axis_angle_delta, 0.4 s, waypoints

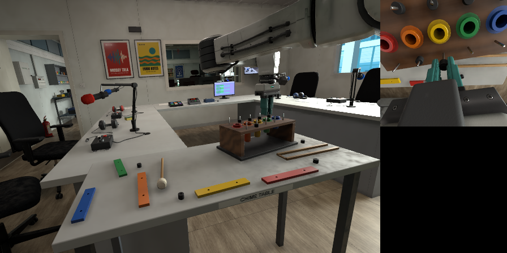R 722 -321 180, 0 0 -100, -22 -98 0, 17. Base. Camera 297 429 340, 77 -59 -25, -62 -78 -6

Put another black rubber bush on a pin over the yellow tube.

position: -0.2 0.1 -0.6; rotation: -0.18 -0.86 -0.47 0.3; gripper: 0.0
base: 0.0 0.0 0.0
